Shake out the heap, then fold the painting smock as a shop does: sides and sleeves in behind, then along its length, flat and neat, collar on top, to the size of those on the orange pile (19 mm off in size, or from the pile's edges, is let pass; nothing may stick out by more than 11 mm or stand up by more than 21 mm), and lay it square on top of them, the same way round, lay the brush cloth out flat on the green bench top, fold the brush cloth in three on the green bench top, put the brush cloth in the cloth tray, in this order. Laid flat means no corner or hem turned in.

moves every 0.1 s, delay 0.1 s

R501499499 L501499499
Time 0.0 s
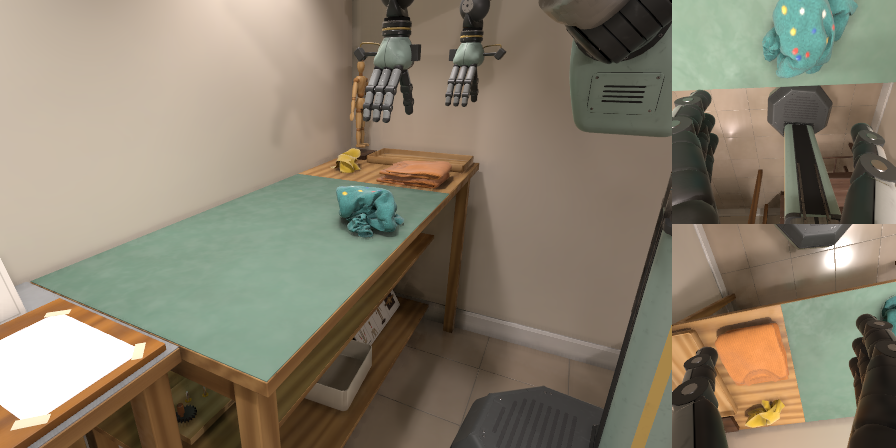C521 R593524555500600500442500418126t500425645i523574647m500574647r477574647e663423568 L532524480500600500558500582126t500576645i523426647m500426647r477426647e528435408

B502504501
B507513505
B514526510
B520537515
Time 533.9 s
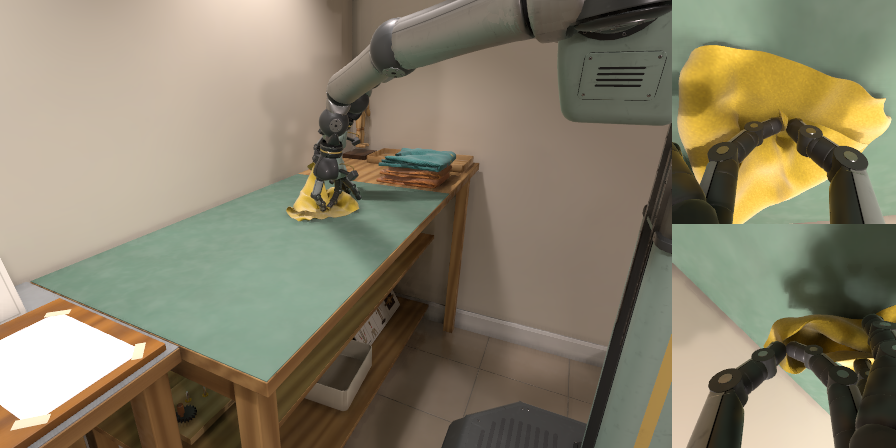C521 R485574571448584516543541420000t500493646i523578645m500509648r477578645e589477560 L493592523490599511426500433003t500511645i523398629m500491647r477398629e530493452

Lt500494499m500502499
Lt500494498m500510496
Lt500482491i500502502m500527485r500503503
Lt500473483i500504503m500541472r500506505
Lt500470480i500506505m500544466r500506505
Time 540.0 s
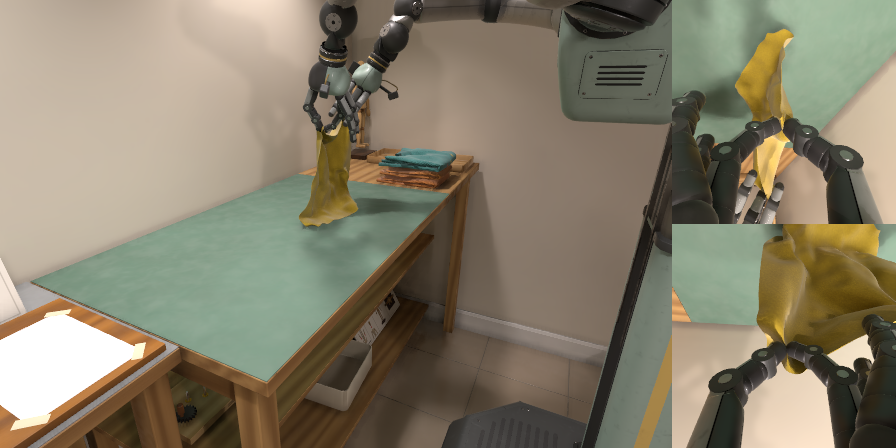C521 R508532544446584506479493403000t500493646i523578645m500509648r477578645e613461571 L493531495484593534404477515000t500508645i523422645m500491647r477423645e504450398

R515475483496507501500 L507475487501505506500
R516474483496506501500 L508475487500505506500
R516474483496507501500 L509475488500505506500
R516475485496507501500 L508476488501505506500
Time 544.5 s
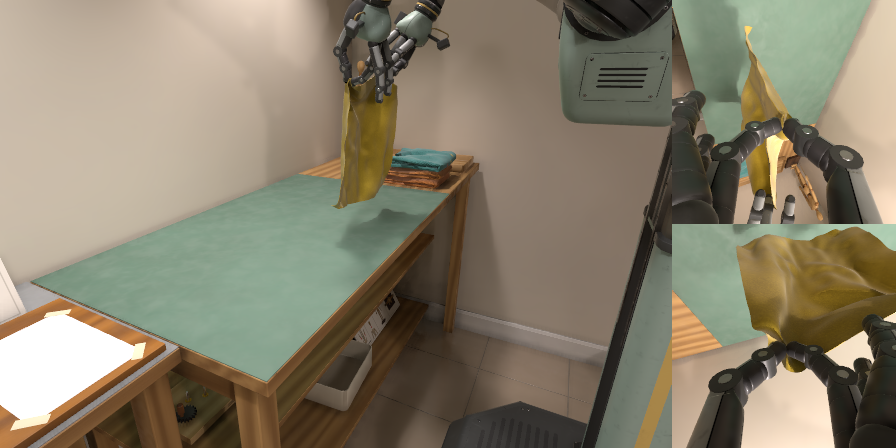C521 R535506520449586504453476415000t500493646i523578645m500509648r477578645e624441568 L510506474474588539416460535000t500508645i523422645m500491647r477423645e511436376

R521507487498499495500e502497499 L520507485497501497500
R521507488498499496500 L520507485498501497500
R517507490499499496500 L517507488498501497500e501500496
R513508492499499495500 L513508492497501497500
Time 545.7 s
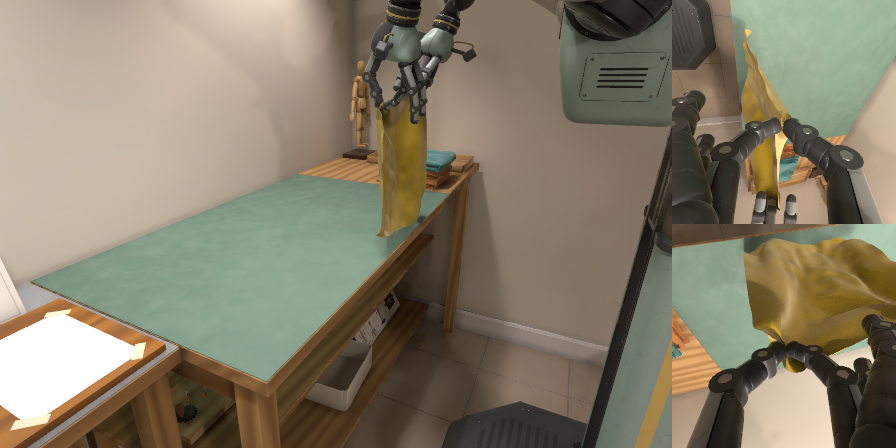C521 R550517512463593497453479414000t500493646i523578645m500509648r477578645e624443569 L525517465485594532413472541000t500508645i523422645m500491647r477423645e510439374

R490512505 L490512506
R486514507 L485515508499500499500
R483516509e489507500 L482516509
R482516510 L482516509500500499500
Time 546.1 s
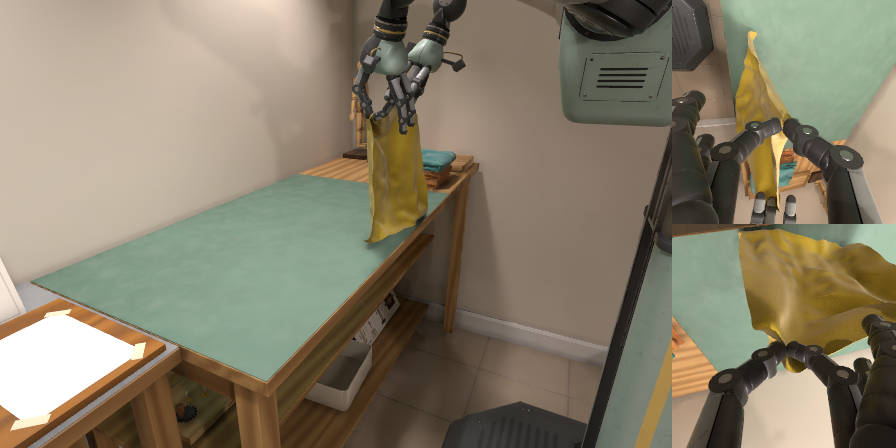C521 R544524515464593497453479414000t500493646i523578645m500509648r477578645e620446569 L519524468486594531413473542000t500508645i523422645m500491647r477423645e508442377

R483516509 L483515509500500499500
R483516509 L484516509499501499500
R483516509501500500500 L483518510499501499500e497509511
R483519510501500499500 L483521509499500500500
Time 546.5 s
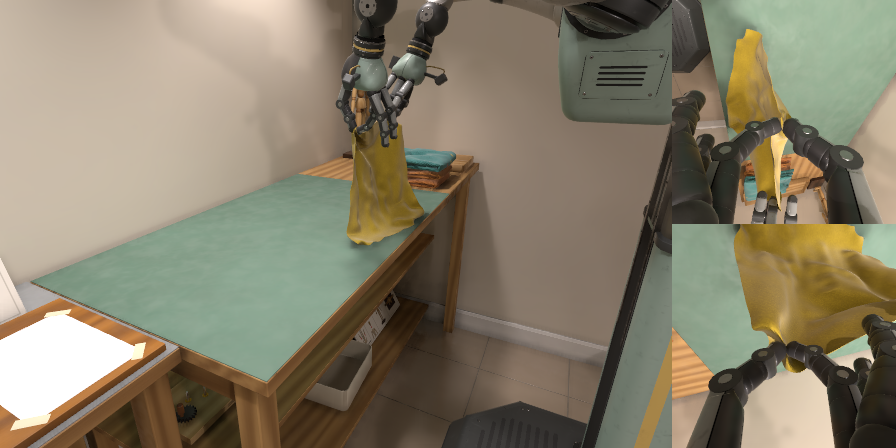C521 R537530519464593497453479414000t500493646i523578645m500509648r477578645e616450570 L512530472488595530413475542000t500508645i523422645m500491647r477423645e505447380

R482520510501500499500 L483520509499500500500
R482521509501500499500 L483520509498500500500
R482521509501500499500 L483520509
R482521509 L483520510499500500500
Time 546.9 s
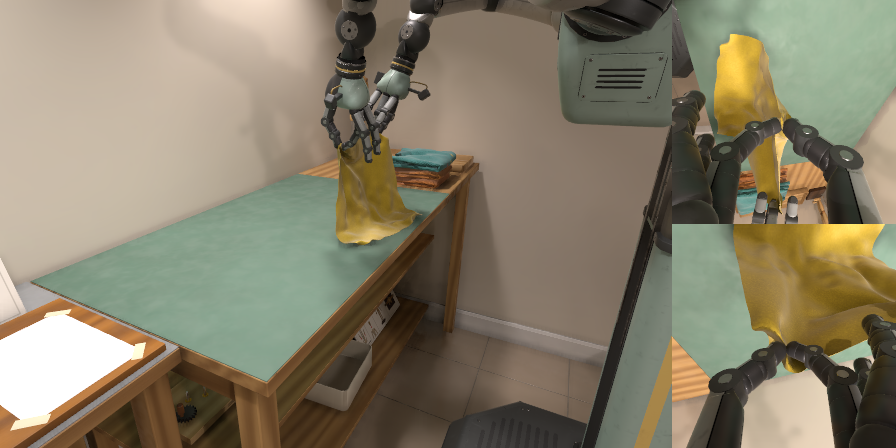C521 R527541524466594499453482414000t500493646i523578645m500509648r477578645e610455569 L502541477488596527413477543000t500508645i523422645m500491647r477423645e503452386

R482520509501500499500 L483519510498500500500
R483520509 L483520511
R482519509501500499500 L482519511499501500500
R482519509 L482518510498501499500
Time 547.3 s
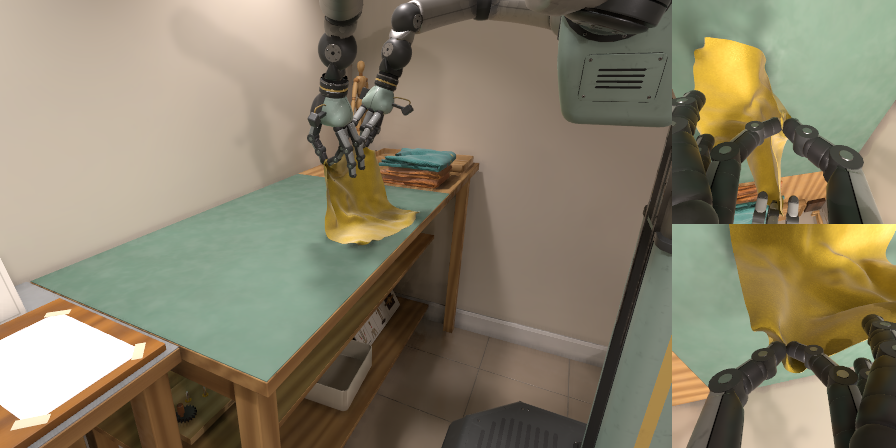C521 R519551528468595499452483414000t500493646i523578645m500509648r477578645e603460567 L494550482489596525413479544000t500508645i523422645m500491647r477423645e502457393

R482520509500500499500 L482519510498500499500
R483520510500500498500 L482521509498500499500
R483521510500500498500 L482521509498500499500
R482521510500500498500 L483521509498500498500e502512524
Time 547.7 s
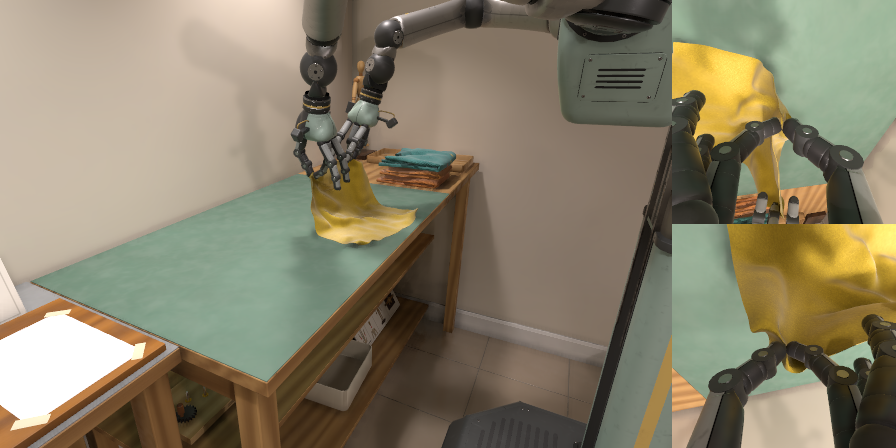C521 R511560533471596500452485413000t500493646i523578645m500509648r477578645e596466564 L486559487492597521413483545000t500508645i523422645m500491647r477423645e502463401

R482520509500500498500 L483520510498501498500
R483521509501499498500 L483520510498501499500
R483522508501499498500 L483521509498500499500
R483519507500500498500 L483519510498500499500
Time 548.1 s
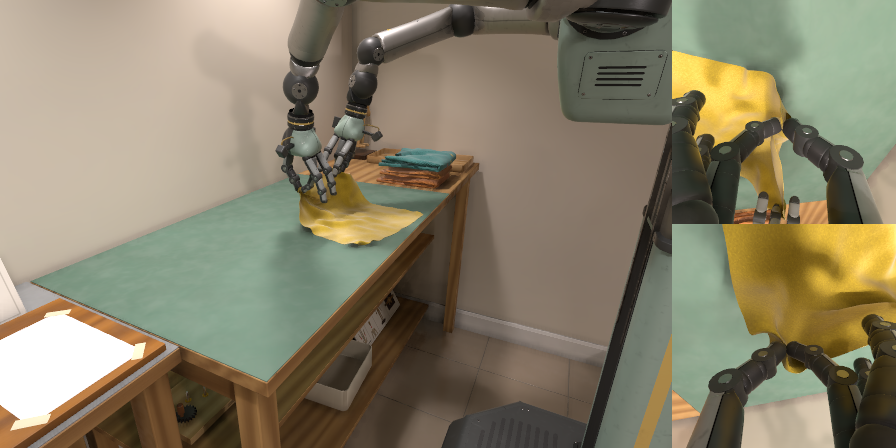C521 R502570538475597500453487413000t500493646i523578645m500509648r477578645e588471558 L478569491495598518413487547000t500508645i523422645m500491647r477423645e503468411

R486517506 L485517508498500499500
R488514506500500499500 L487514506499500499500
R490512506500500499500 L489513505499500499500
R490512506500500499500 L490513505498500499500
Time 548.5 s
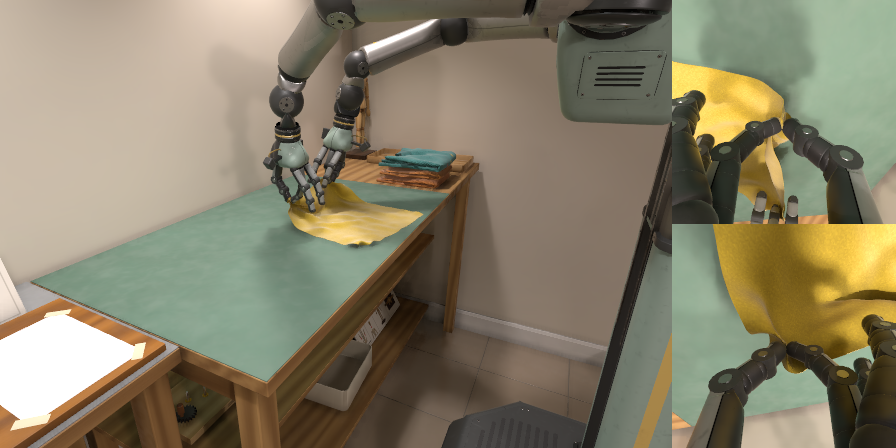C521 R496578541478597499452488413000t500493646i523578645m500509648r477578645e581477552 L471577495497599515412490547000t500508645i523422645m500491647r477423645e506475422

R490513506501500499500 L490513506498500499500
R490512505501500499500 L491512505499501499500
R495507502500500499500 L495507503
hold
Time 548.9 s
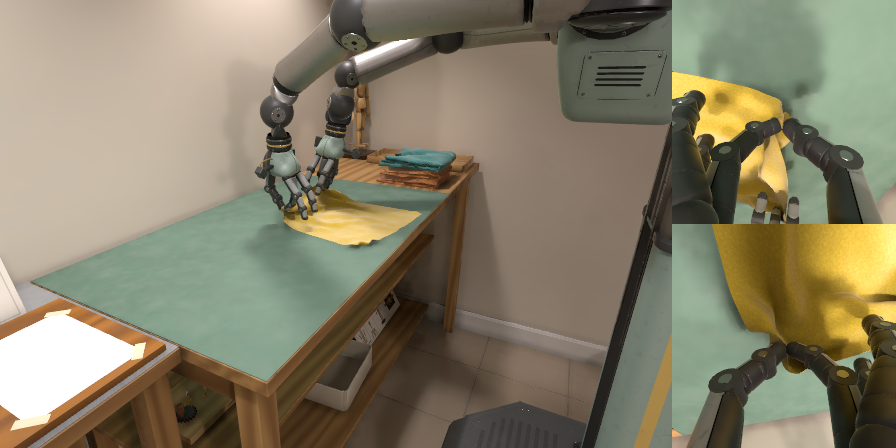C521 R491584543480598499452489413000t500493646i523578645m500509648r477578645e575481545 L466583498500599513413493548000t500508645i523422645m500491647r477423645e512482433

R502498499
hold
hold
hold
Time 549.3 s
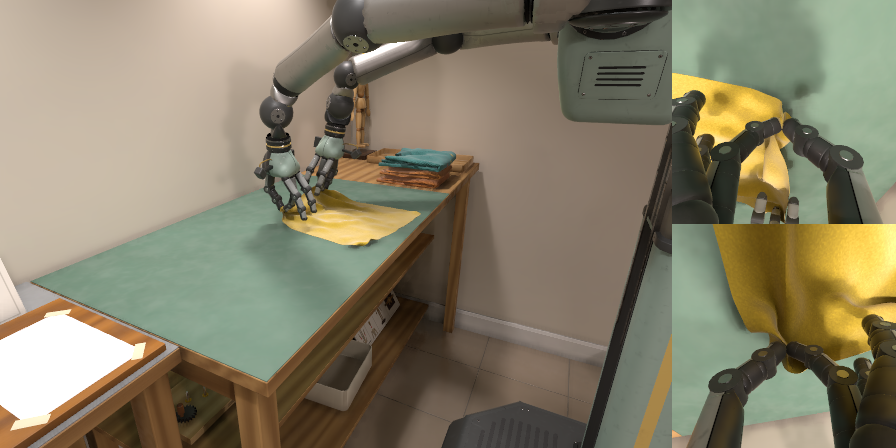C521 R491583543480598499452489413000t500493646i523578645m500509648r477578645e575482545 L466583498499599513413493548000t500508645i523422645m500491647r477423645e513483434

R501500500
R501500500 L502500497
R501500500
hold
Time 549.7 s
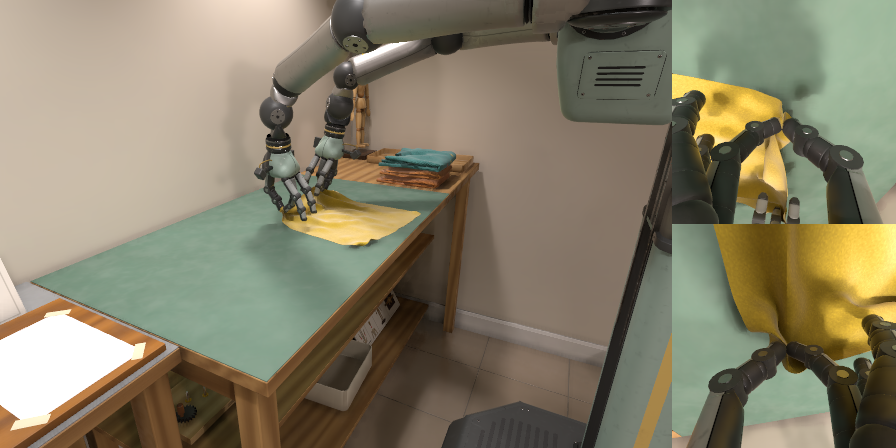C521 R491584544480598499452489413000t500493646i523578645m500509648r477578645e575482545 L466583498499599513413493548000t500508645i523422645m500491647r477423645e513483434

hold
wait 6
B501500500
B507500500
B517500500
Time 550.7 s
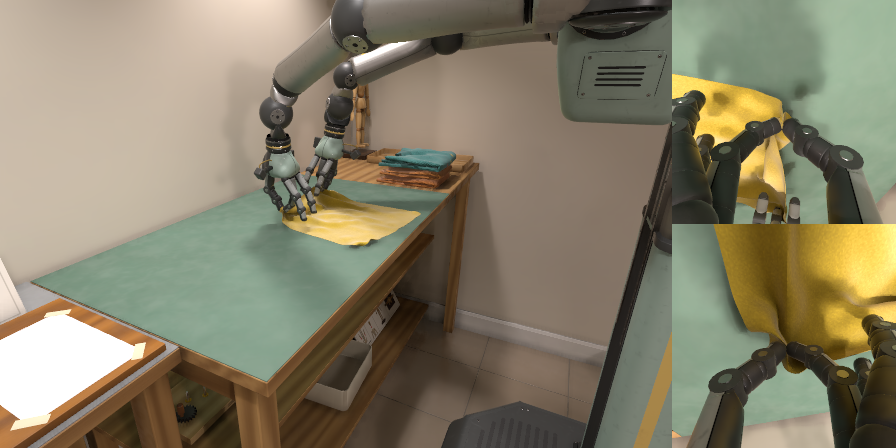C521 R491584544480598499452489413000t500493646i523578645m500509648r477578645e575482544 L466583498499599513413493548000t500508645i523422645m500491647r477423645e513483434

B527500499
B531500499
B528500500
B518500500
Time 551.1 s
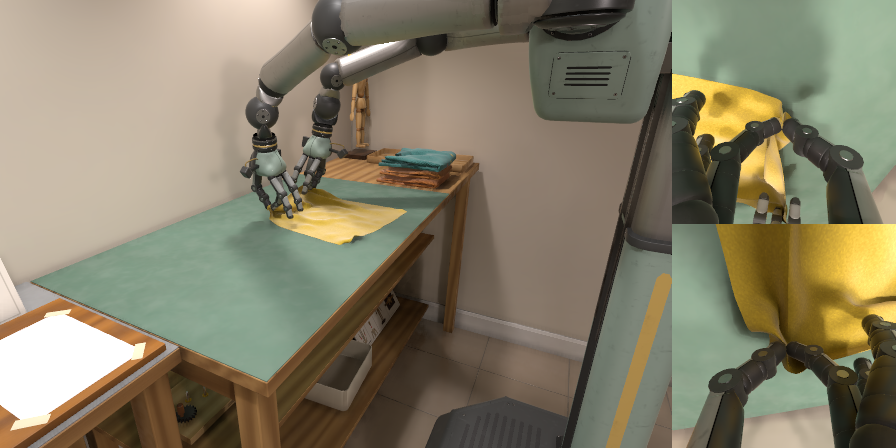C521 R480585550480598499452489413000t500493646i523578645m500509648r477578645e565483549 L455584504499599513413493548000t500508645i523422645m500491647r477423645e504484440

L505494497500500500500 B507500500
hold
hold
hold
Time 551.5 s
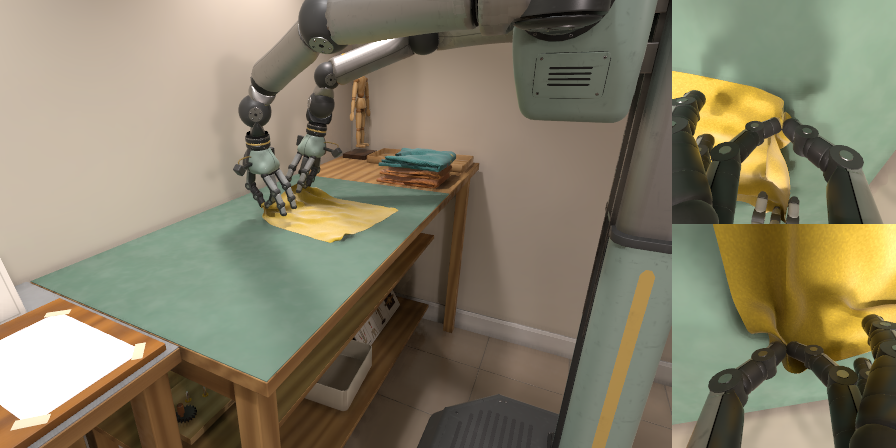C521 R478583551479598499452489413000t500493646i523578645m500509648r477578645e562482553 L453582505499599513413493548000t500508645i523422645m500491647r477423645e499483442

hold
L499502499
hold
hold
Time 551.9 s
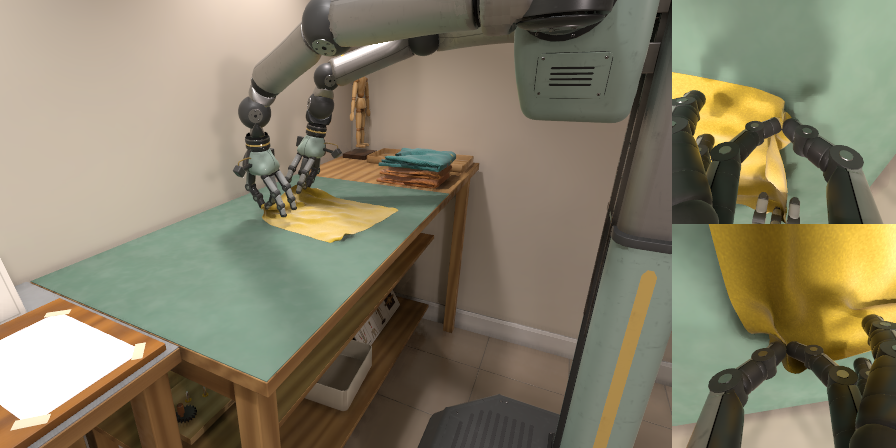C521 R477584552480598499452489413000t500493646i523578645m500509648r477578645e562482552 L452583505500599512413494548000t500508645i523422645m500491647r477423645e500484442

hold
R502498499
hold
hold
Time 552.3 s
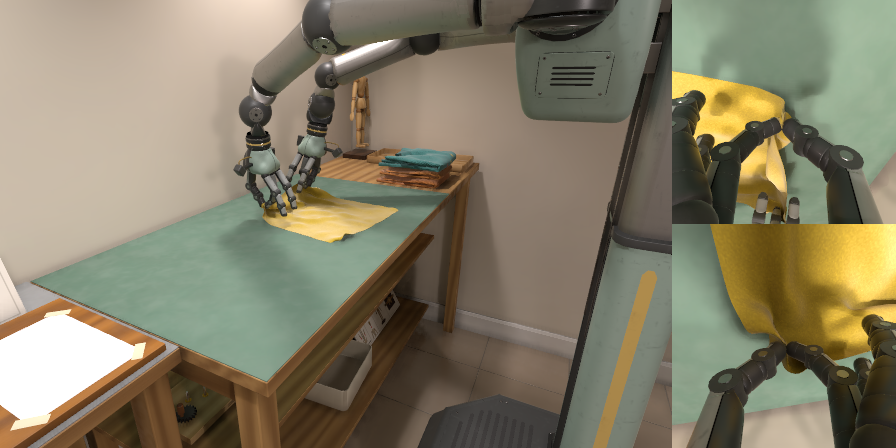C521 R478584551480598499452489413000t500493646i523578645m500509648r477578645e562482552 L453583505500599513413493548000t500508645i523422645m500491647r477423645e500483442

L502499499
hold
R501501499 L501500497
R499504499500500498500 L498504496499500500500
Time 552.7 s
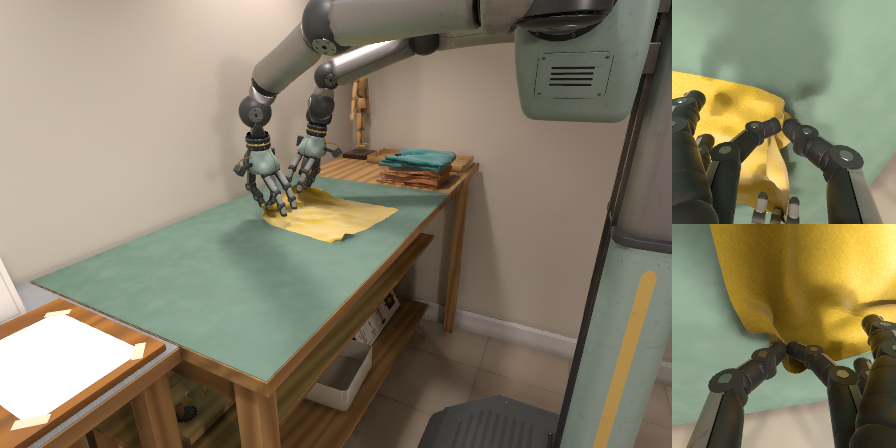C521 R478584551480598499452489413000t500493646i523578645m500509648r477578645e562482552 L453583506500599513413494548000t500508645i523422645m500491647r477423645e500483442

R498507499500500496500 L496507495499500499500
R498508499500500496500 L496507496499500499500
R499508500500500497500 L496507495
R499508500501500497500 L497507495499500500500
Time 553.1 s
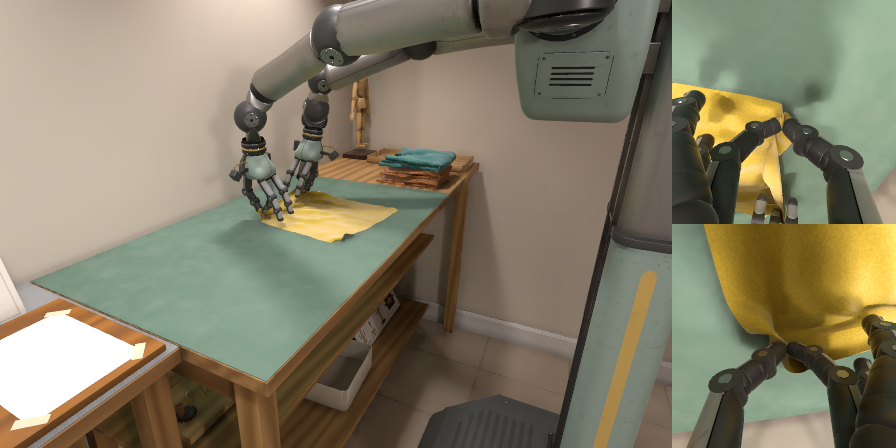C521 R476587551485599498452491413000t500493646i523578645m500509648r477578645e557485545 L450587504501599511412496548000t500508645i523422645m500491647r477423645e504488447

R500505500501500498500 L499504495498500500500
R501500499 L501500497499500500500
L502499497
hold
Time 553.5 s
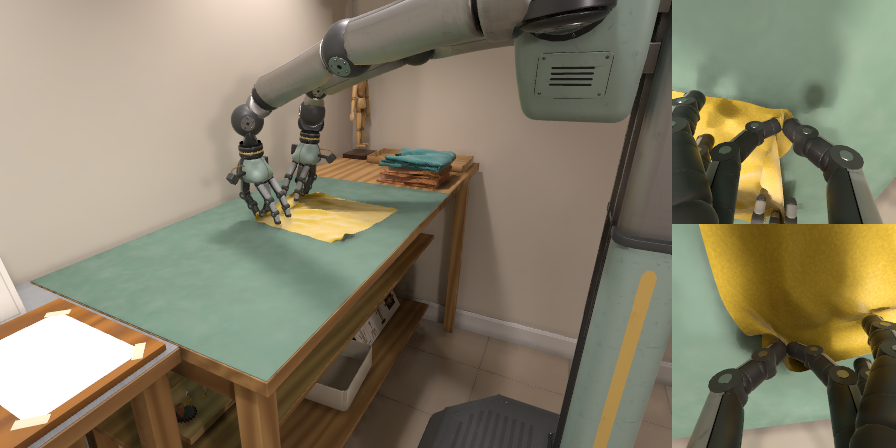C521 R476589552487599499452493413000t500493646i523578645m500510648r477578645e554489539 L449588504502600509412497548000t500508645i523422645m500491647r477423645e508493451

hold
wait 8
Rt500526483i500503499m500461473r500503498 Lt500477485i500497499m500538473r500497499
Rt500506493i500513493m500484489r500513493 Lt500496495i500489494m500516490r500488494
Rt500483498i500516491m500511498r500517490 Lt500517500i500482489m500489499r500479487
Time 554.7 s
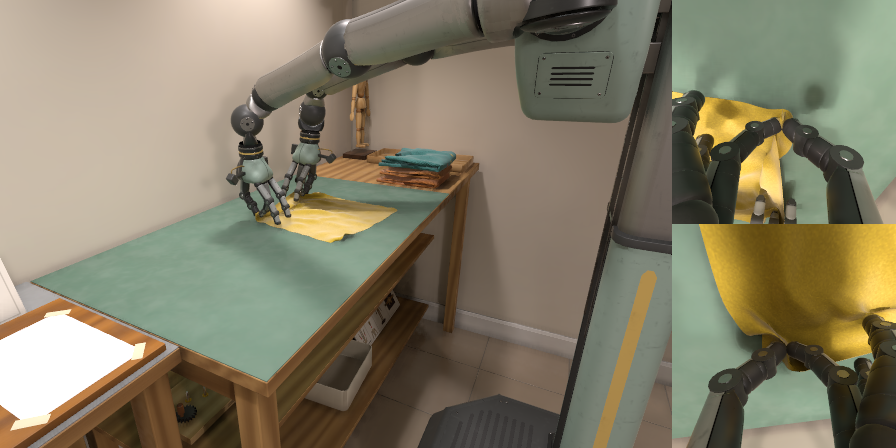C521 R476589552487599499452493413000t500493646i523579644m500510648r477579645e554489539 L449588504502600509412497548000t500508645i523420644m500491647r477421645e508494451

Rt500476499i500518489m500519499r500518489 Lt500522501m500479500
R502499499t500473500i500515489m500523500r500513491 Lt500525501i500488491m500475501r500487491
Rt500484500m500515501r500509492 Lt500515501i500492494m500484501r500492494
Rt500494500m500505500 Lt500506500m500495500
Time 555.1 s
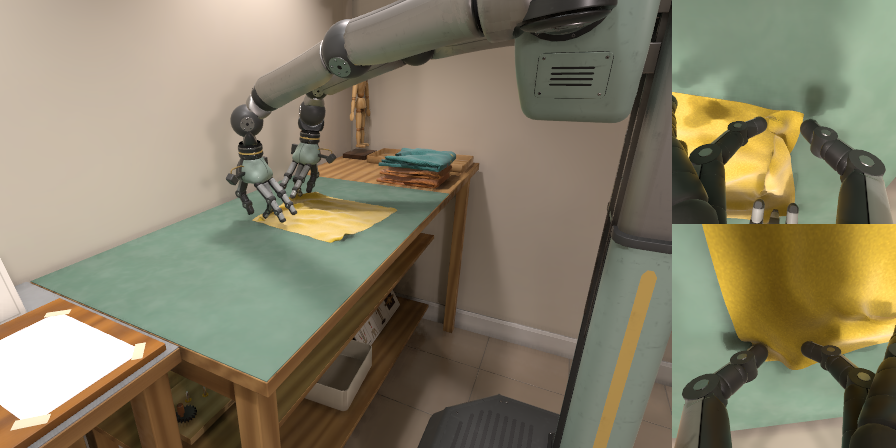C521 R475590552487599499452493413037t500472645i523600632m500527646r477599632e554489539 L449588504501600509412497548038t500528645i523403633m500473647r477400632e508494451

Ri500504496m500500501
Ri500503498r500504496 Li500498498
Rr500504496
Ri500503497
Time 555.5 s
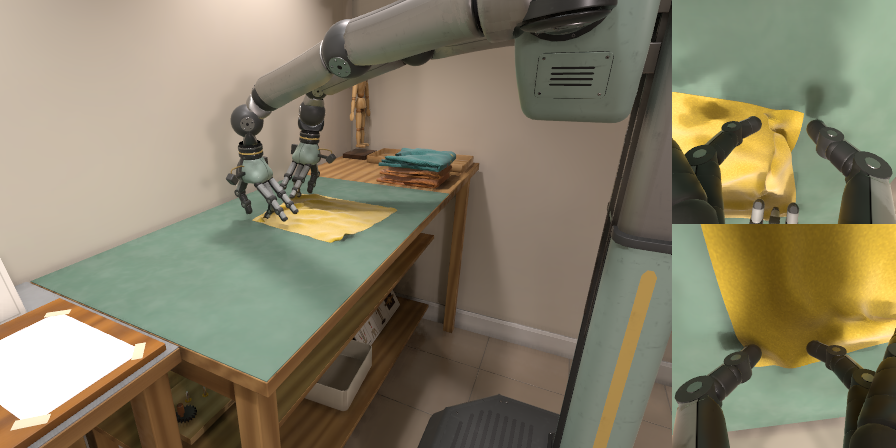C521 R475590552487599499452493413043t500469645i523600632m500529647r477599633e554489539 L449588504501600509412497548043t500531645i523399630m500471647r477398629e508494451

hold
Ri500501499
Rr500504496
hold
hold
Rr500504496
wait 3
Rr500504496
R504498499 L504497497e503504502
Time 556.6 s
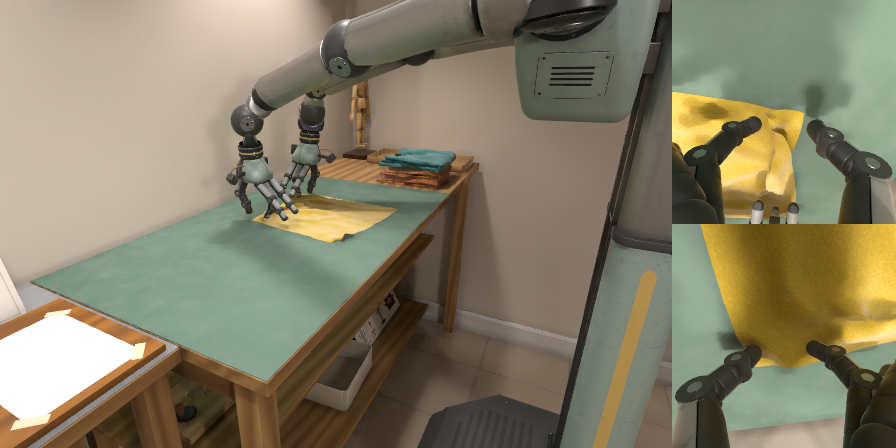C521 R475590552487599499452493413042t500469645i523603629m500529647r477598633e554489539 L449588504502600509412497548043t500531645i523398629m500471647r477397629e508494451

R505498498
hold
R503499499r500504496 L504498497
hold
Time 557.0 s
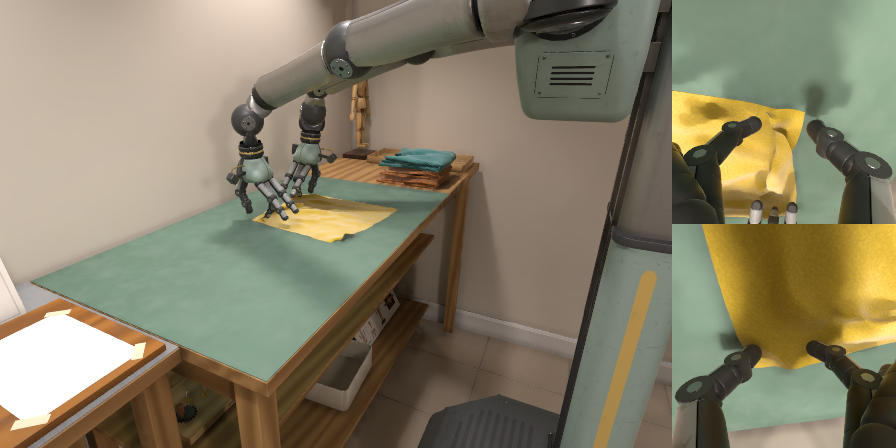C521 R476589551487599499452493413042t500469645i523603629m500529647r477598633e555488540 L449588504501600509412497548043t500531645i523398629m500471647r477397629e509494451

hold
R504490499502495501500 L502491496501504503500e487485488
R505481498503491503500r500504496 L502482496502509507500
R505477498504489504500 L503475496502511508500
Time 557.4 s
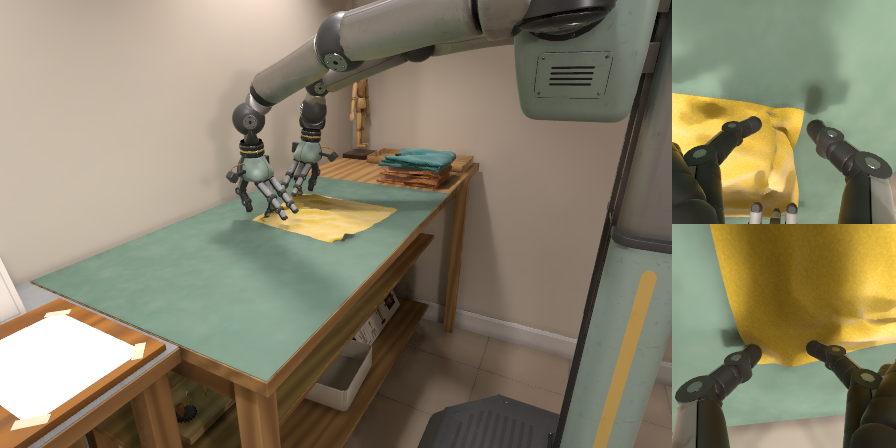C521 R476587552486599500456494410042t500469645i523603629m500529647r477597634e555486542 L448586504499599510415493552043t500531645i523398629m500471647r477397629e506491449

R505478497504488504500 L504477495501511507500
R506483498504486502500 L503485496500512506500
R507490500504484500500 L502494496499513505500
R507493501504483500500r500504497 L502497496498514504500
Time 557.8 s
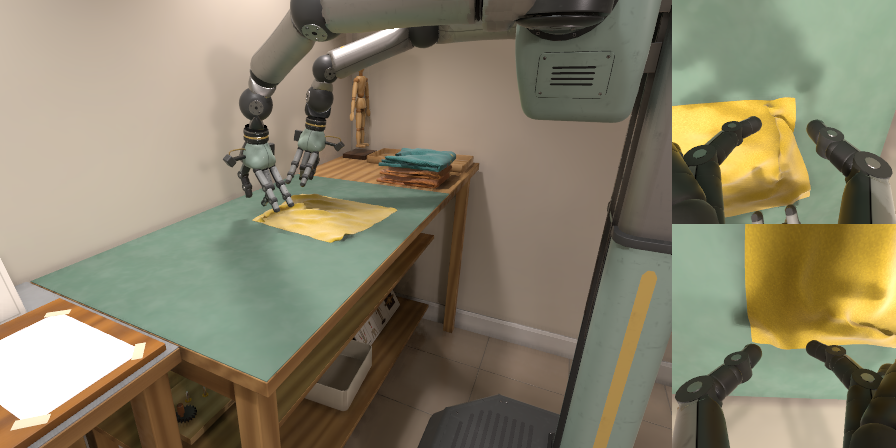C521 R478579551481598503475498403042t500469645i523603629m500529647r477597634e560478551 L449578502490599513427484566043t500531645i523398629m500471647r477397629e496478436

R507493499504482500500 L502496496497514504500
R507492499505482500500 L502495495497514504500
R508492499505482500500r500504496 L502495494498514504500
R507492499504482501500 L502496494498513504500
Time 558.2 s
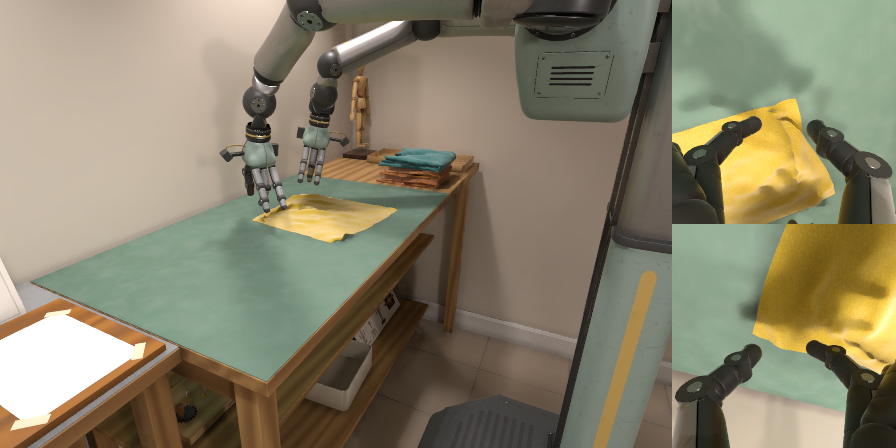C521 R481576551480598505502505400042t500469645i523603629m500529647r477600632e563473553 L449577500486598511444483581043t500531645i523398629m500471647r477397629e495474434

R508493499504482500500r500504497 L501496495498513504500e499499497
R507493500504483500500e502490500 L501496496498514504500
R506493500504483500500 L501495496498514504500
R506492500505482500500r500501499 L500494496498514504500
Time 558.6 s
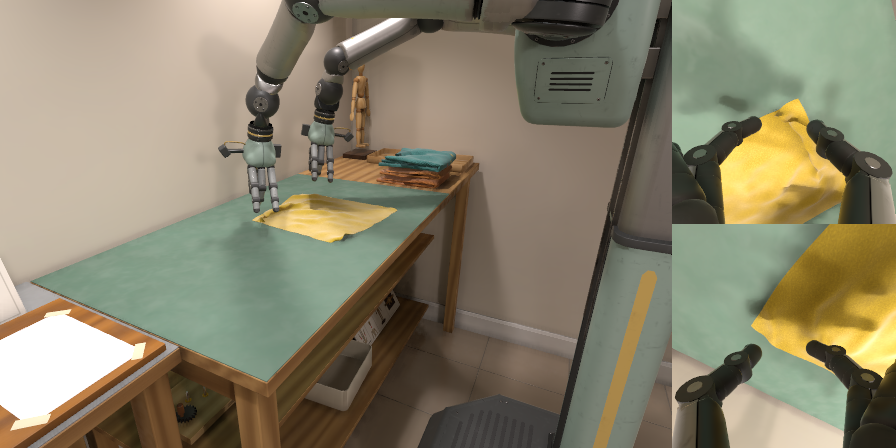C521 R484573552478597505529512405042t500469645i523603629m500529647r477602630e565468556 L449575499482598512463483591043t500531645i523398629m500471647r477397629e494472431

R508494499505482500500e504499506 L501496495498513504500
R507493499504483500500 L501496495498513505500e498499496
R508493500504483500500 L501496496498514505500
R507493499504482500500 L502498495497514504500e498502495
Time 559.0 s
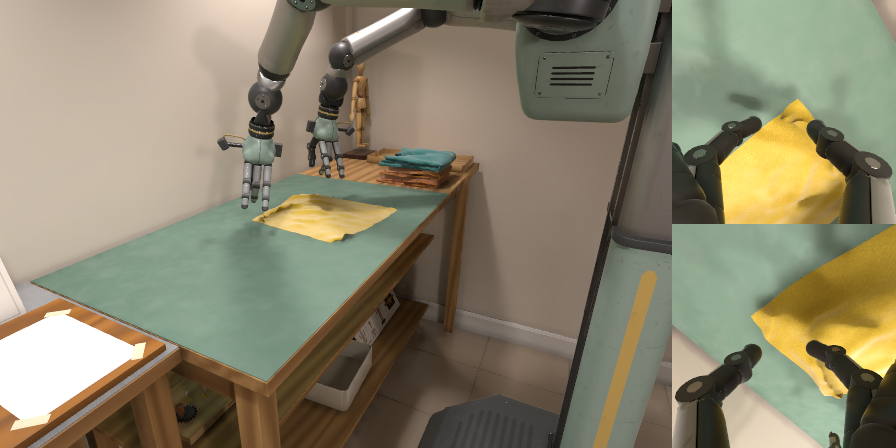C521 R486571552477597506554518418042t500469645i523603629m500529647r477602629e568465558 L449574497478597512484484597043t500531645i523398629m500471647r477397629e493468428

R505490500504482501500e505496505 L500494496498513504500
R506494500505483500500 L502498496497511504500
R505495500505483499500 L503499497497510505500e500502501
R503494500505483499500 L503499499497509505500
